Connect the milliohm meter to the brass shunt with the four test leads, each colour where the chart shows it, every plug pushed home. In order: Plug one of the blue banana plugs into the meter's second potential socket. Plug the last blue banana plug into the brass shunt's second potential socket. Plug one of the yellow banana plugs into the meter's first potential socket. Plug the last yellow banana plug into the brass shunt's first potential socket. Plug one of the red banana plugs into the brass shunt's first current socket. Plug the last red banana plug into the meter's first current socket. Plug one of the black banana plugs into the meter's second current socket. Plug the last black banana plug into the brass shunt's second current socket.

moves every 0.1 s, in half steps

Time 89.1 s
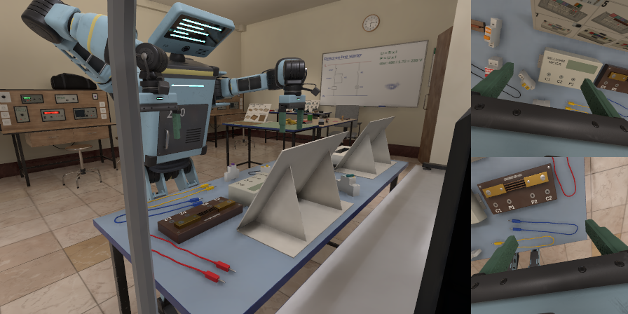C514 R446531424500600500432500426110e375447435 L552533490500600500432500426110e548482567

hold
B499498500
B498492500
B496483500
B494476500
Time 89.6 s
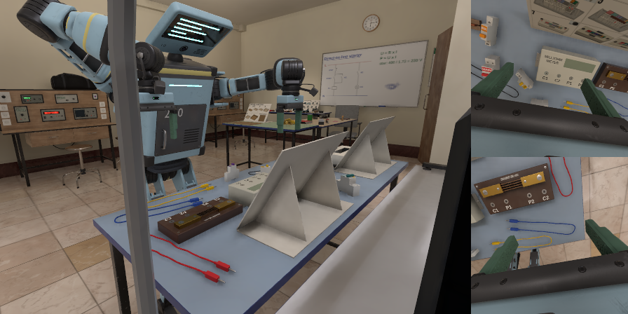C514 R443530422500600500432500426110e373447434 L549533488500600500432500426110e545482565

B492471500
B492469500
B492469501
B493472501
B494477500
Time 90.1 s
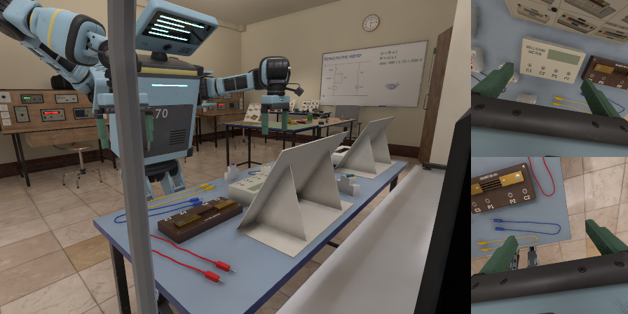C514 R429531413500600500432500426110e359447425 L534533478500600500432500426110e532482556

B496484500
B498492500
hold
hold
hold
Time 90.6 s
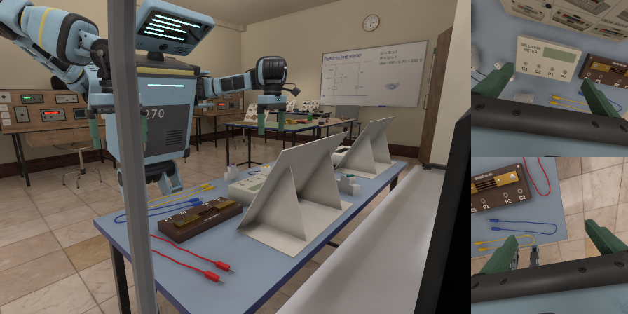C514 R426530411500600500432500426110e355447422 L532533477500600500432500426110e528482554

hold
hold
hold
hold
hold
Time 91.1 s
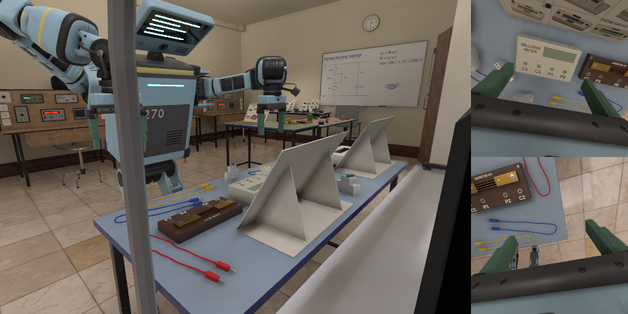C514 R426531411500600500432500426110e355447422 L532533477500600500432500426110e528482554

R498500499
R495500496500504500500
R489500491499510497500
R482500485499516497500
R474502479500520496500
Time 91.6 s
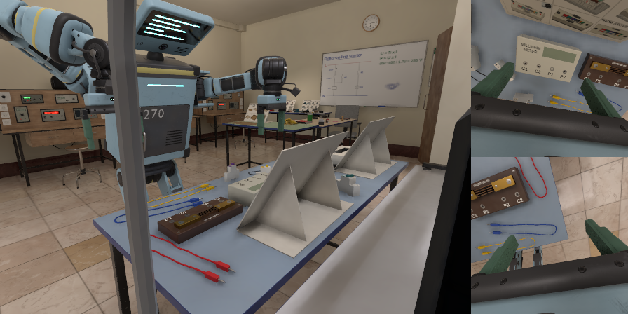C514 R423531409501600500426501433110e352448422 L532533477500600500432500426110e528482554

R468506474498526495500e454518499
R464508473499532493500e450524499
R458510472501538494500e447528500
R455514473502542492500e442534502
R454520475502544490500e437540504
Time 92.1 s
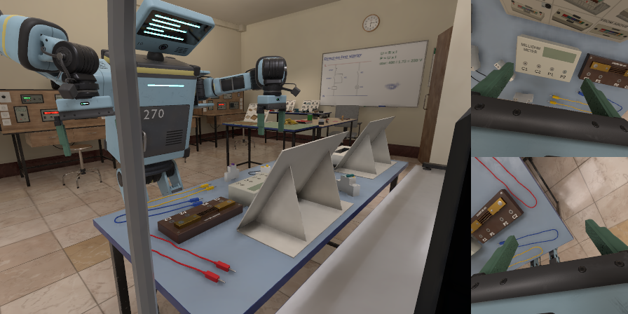C514 R412534401508600498408507461110e339455422 L532533477500600500432500426110e528482554

R455528479505546489500e437548504
R458534485508550488500e436556506
R462540491510550487500e438568507
R471548500513550486500e444576507
R482552510516550485500e450584508
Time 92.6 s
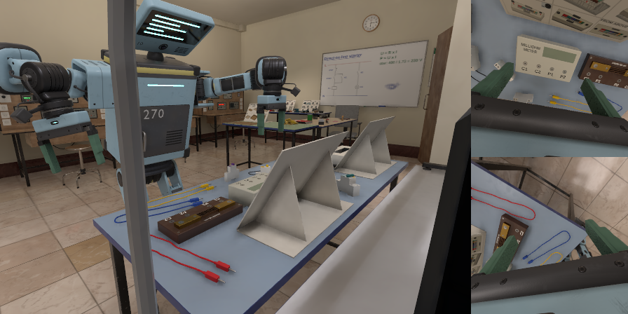C514 R403544399520598501402520507110e322471424 L532533477500600500432500426110e528482554

R494558517518550484500e458592510
R508558526520548485500e467596509
R522558534523546484500e481600507
R538556542525544485500e494604508
R554552551527540484500
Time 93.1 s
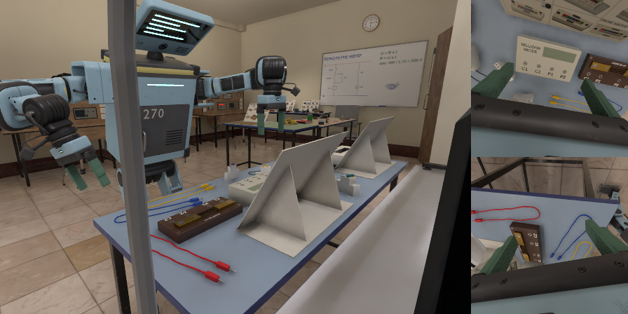C514 R408560408536593509419527552110e315498426 L532533477500600500432500426110e528481554

R567544559527534484500
R574536565526530486500e526596505
R583526569526528486500e540590503
R589516574528524486500e549586503
R590506576526520486500e556578503
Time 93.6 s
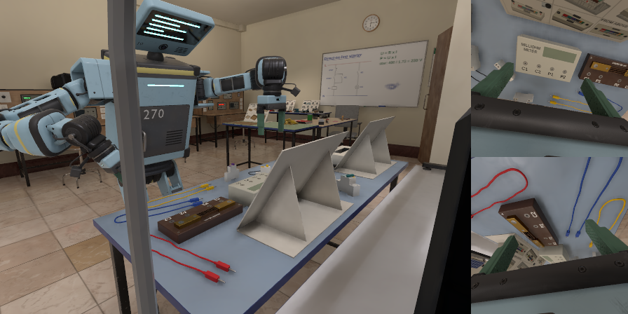C514 R430567426552583520439519577110e324524427 L532533477500600500432500426110e528482554

R591498579526516486500e559570505
R587490579526512487500e564562505
R581482577522510490500e566552504
R573480575519508491500e564546505
R567474570518506490500e559538505
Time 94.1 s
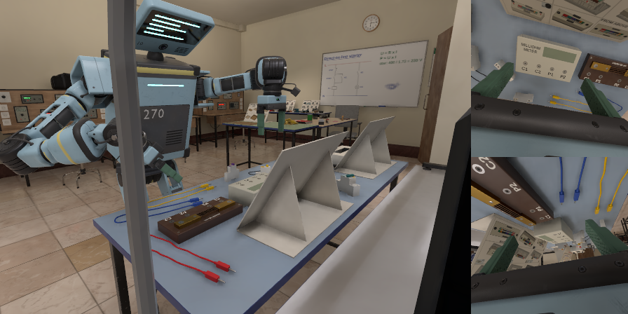C514 R452563447562572531448508585110e341540428 L532533477500600500432500426110e528482554

R559474564517504492500e556530503
R549474557514502493500e551522504
R538476551511502494500e542518504
R530480540509502495500e535514505
R523486530506500496500e527510504
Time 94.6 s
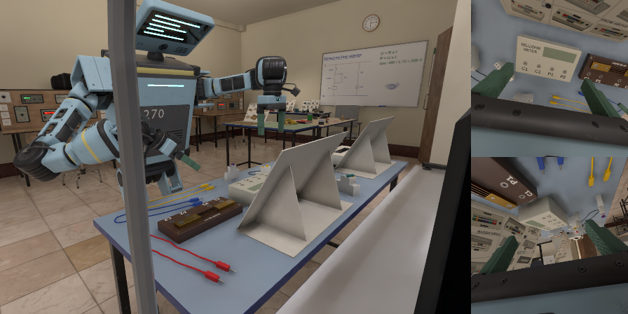C514 R463557461566565537450501587110e354546430 L532533477500600500432500426110e528482554

R515490520503500497500e519504502
R507494510
hold
hold
hold
R500540500502500501460 L508502521498500499500
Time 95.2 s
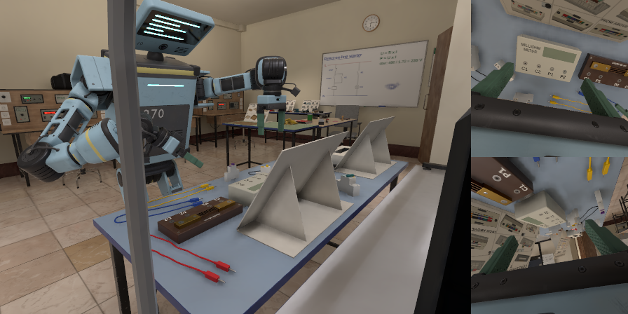C514 R465556463567564538451500587110e356547430 L532533477500600500432500426110e528482554

R498580499502500501460 L516504547495500496500
R499596502502500501460 L526506573493500492500
R502588501500500500460 L532506594490500489500
R502574501500500500460 L539508608487500485500e520504634
R500554500500500500460 L541510618483500484500e509506649
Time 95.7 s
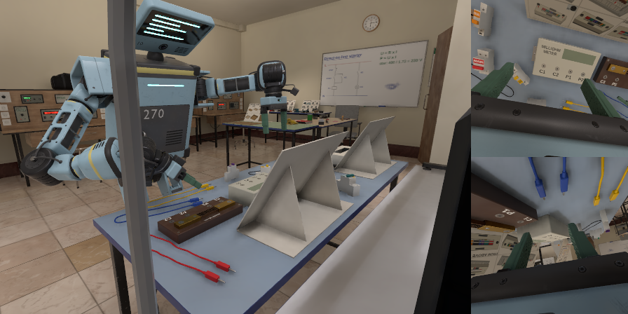C514 R465578462566564539450499587052e352553436 L539535497509599492432500426110e534483578

R500538500 L543508623482500481500
R499526502 L540510624481500478500
R500514500 L538508625481500478500
L534510623481500480500
L529508619484500482500
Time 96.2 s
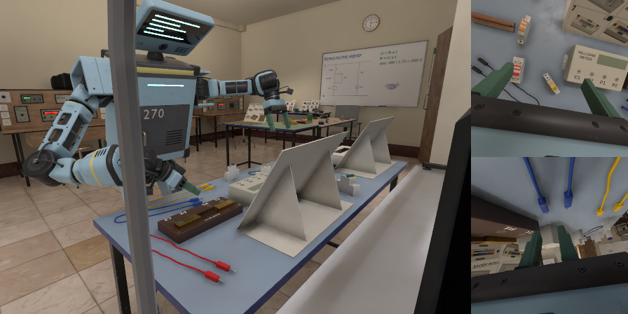C514 R465584463566564539450499587026e351554438 L550537530527593474432500426110e526489621

L524506610487500485500
L519506592490500489500
L517506574493500492500
L513504554
L509502537499498497500
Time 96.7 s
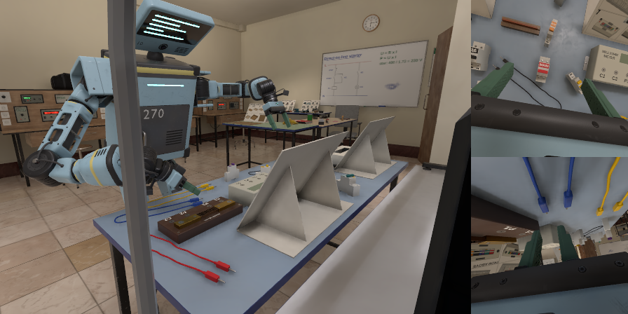C514 R465584463566564539450499587026e351554438 L554539553536587466432500427110e510492644

L505500518
L502500505
L502500501500500500500
hold
R500504500 L500502500
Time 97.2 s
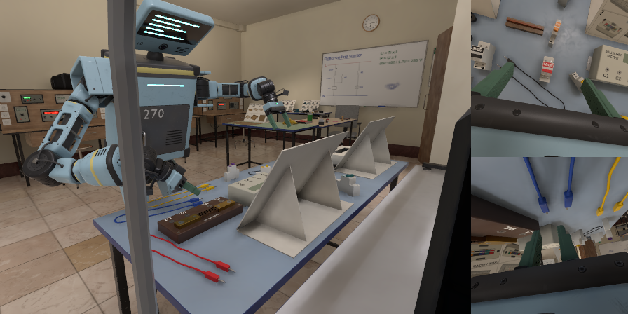C514 R465584462566564539450499587026e351554438 L555539555537587466432500426110e508492646

R500522500498502499500
R502542501
R502546501500502500500
R500540500
R500528500
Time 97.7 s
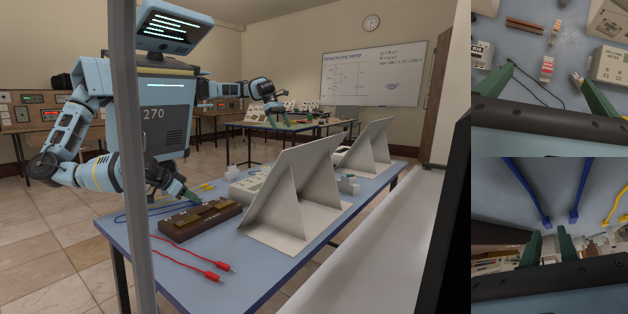C514 R465593463567564538451499587026e351556441 L555539555537587466433500426110e508492646

R500518500
hold
hold
R500500500500502500474
hold
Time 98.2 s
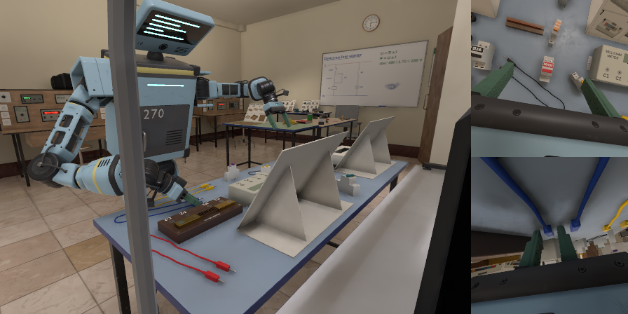C514 R465595463567564537452500588018e351557442 L555539555537587466433500426110e508492646

R500500500500500500500
hold
hold
hold
R500476500e500490487
R500450500498498499500
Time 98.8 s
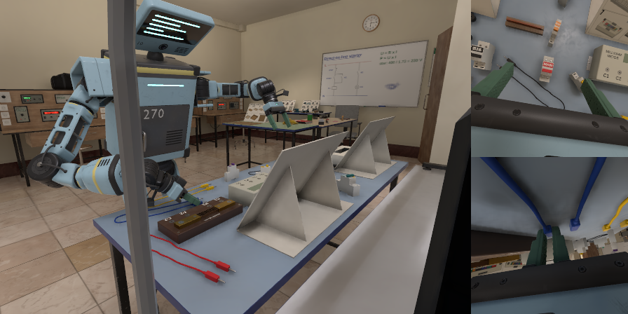C514 R465593463567564537452499588011e351556441 L555539555537587466433500426110e508492646

R503422499486492496500
R504404500474486495500
R509394500456474491500
R513394501440464486500
R517404501433460487500
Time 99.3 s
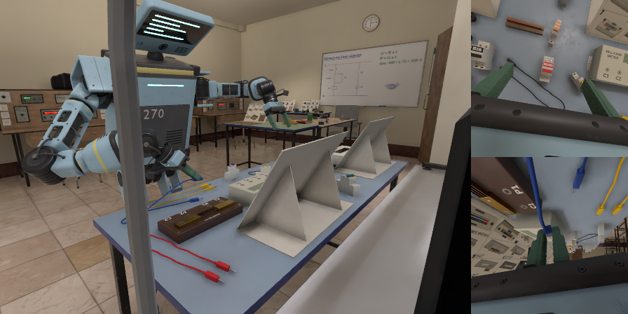C514 R467568463566569528438529573011e357549432 L555539555537587466433500426110e508492646

R519412502432458489500
R525422503433456493500e578450459
R532430506434456496500e586446465
R542440508435456497500e595448475
R549450513435456499500e601448487
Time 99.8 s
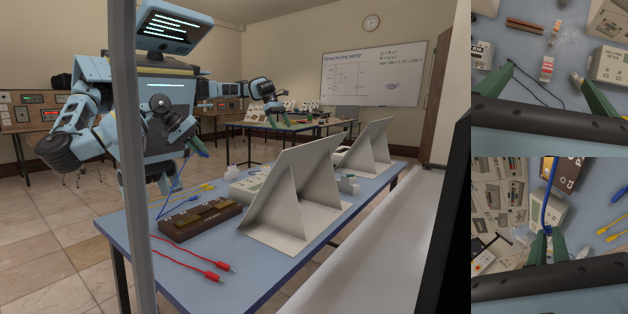C514 R474548464564577508423563513011e378536423 L555539555537587466433500426110e508492646

R559462516435454503500
R566472519436454506500
R572492524435454508500
R573510529436454510500
R567532531437454513500e586458533
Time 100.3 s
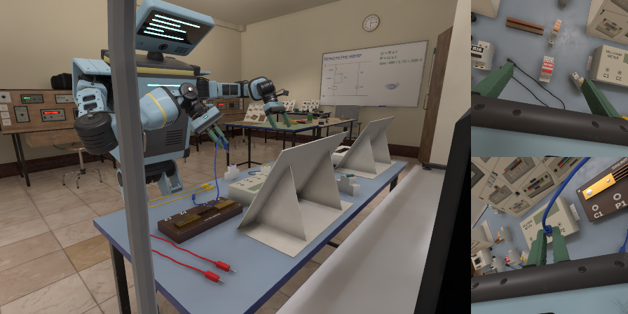C514 R492543469560579487429545445011e406523425 L555539555537587466433500426110e508492646

R559554534438454516500e576466537
R543578526444458516500e556484537
R527592517451464515500
R516588507468476512500
R512574503486488507500
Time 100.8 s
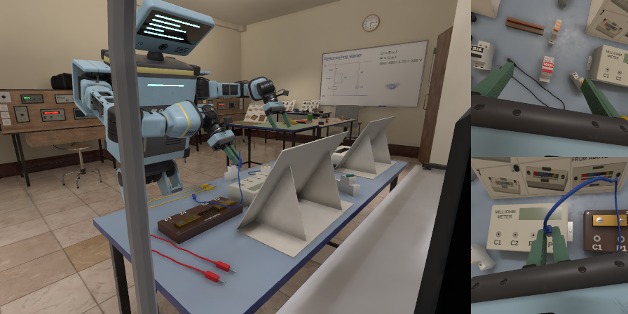C514 R503563475557577470452501412011e420520435 L555539555537587466433500426110e508492646

R506556501
R504538500
R502520501
R500506500
hold
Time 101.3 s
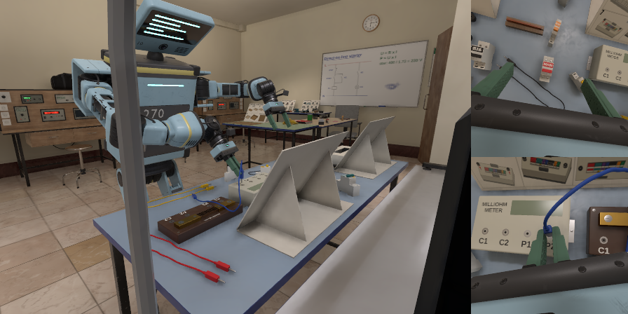C514 R504572475557577470453500412011e419524437 L555539555537587466433500426110e508492646

hold
hold
R502504501
R504506502e504496502
R503508503
R502508501
